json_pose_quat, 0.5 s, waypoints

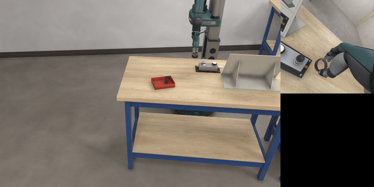R 157 627 1018, -3 -15 -99, 17 97 -15, 41, tips 15 16 124, 21 73 125, 4 72 125. Base. Camera 494 2543 1960, 5 -82 -58, -100 -5 -1
{"arm": {"position": [0.157, 0.627, 1.018], "rotation": [0.007, -0.089, -0.993, 0.074], "gripper": 0.041, "thumb": [0.015, 0.016, 0.124], "index": [0.021, 0.073, 0.125], "middle": [0.004, 0.072, 0.125]}, "base": [0.000, 0.000, 0.000]}

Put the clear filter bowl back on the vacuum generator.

{"arm": {"position": [0.076, 0.617, 1.015], "rotation": [0.000, -0.025, -0.998, 0.061], "gripper": 0.026, "thumb": [0.016, 0.029, 0.122], "index": [0.020, 0.064, 0.123], "middle": [0.004, 0.067, 0.124]}}
